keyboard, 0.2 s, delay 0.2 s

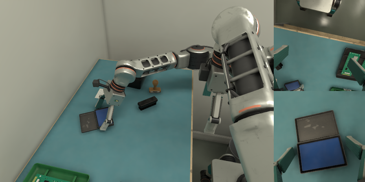R -170 686 596, -47 87 -15, -30 0 95, 128. L 213 444 405, 0 100 0, -22 0 -98, 144. Camera 702, 0 66 75, 100 0 0

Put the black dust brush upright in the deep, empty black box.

R> d2 r16 w1
